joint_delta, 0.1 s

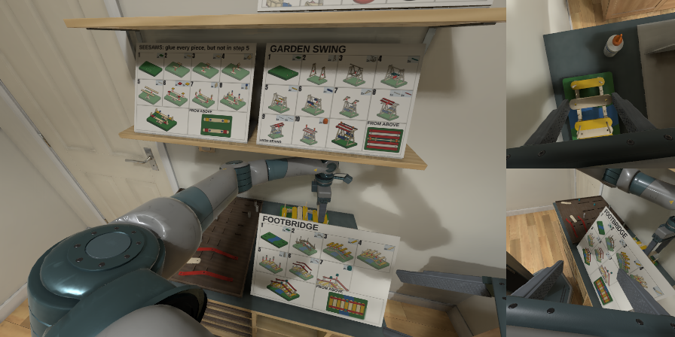R joints 53 44 -41 143 -87 78 -3, 393 -62 343, -1 71 -71, 100 1 0, 113. L joints 65 29 -67 72 -110 86 -22, 729 199 105, 5 -12 -99, -87 -48 1, 89. Torso joints 822. Base. Head 42 36. Camera 122 58 742, 60 54 -59, 67 -74 0

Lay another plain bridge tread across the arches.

L511458472441480519495495 B500500500
